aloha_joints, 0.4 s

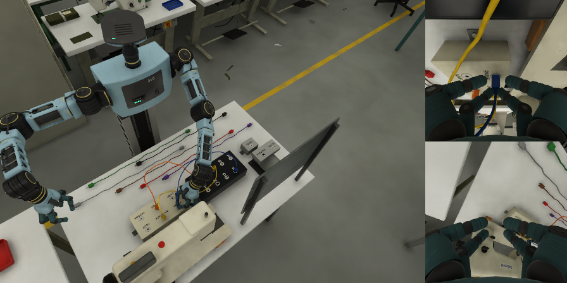R joints 94 101 -83 99 100 -89 -127, 389 -522 297, 21 15 -97, -57 82 0, 20, tips 19 -19 109, 19 18 108, -19 21 131, -19 -21 131. L joints 59 -5 -62 41 -105 64 32, 554 -112 88, 0 -54 -84, 100 0 1, 24, tips 19 20 109, 19 -20 109, -19 -10 132, -19 8 132. Torso joints 762. Base. Camera 959 -329 1306, -41 38 -83, 61 79 6
[1.027, -0.087, -1.076, 0.716, -1.841, 1.124, 0.564, 0.21, 0.019, 0.020, 0.109, 0.019, -0.020, 0.109, -0.019, -0.010, 0.132, -0.019, 0.008, 0.132, 1.635, 1.767, -1.441, 1.721, 1.745, -1.552, -2.210, 0.18, 0.019, -0.019, 0.109, 0.019, 0.018, 0.108, -0.019, 0.021, 0.131, -0.019, -0.021, 0.131, 0.762, 0.000, 0.000, 0.000]

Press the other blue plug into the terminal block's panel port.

[1.033, -0.084, -1.081, 0.725, -1.844, 1.139, 0.579, 0.21, 0.019, 0.020, 0.109, 0.019, -0.020, 0.109, -0.019, -0.002, 0.129, -0.019, 0.001, 0.128, 1.636, 1.769, -1.439, 1.724, 1.745, -1.553, -2.209, 0.19, 0.019, -0.019, 0.109, 0.019, 0.018, 0.109, -0.019, 0.021, 0.131, -0.019, -0.021, 0.131, 0.762, 0.000, 0.000, 0.000]
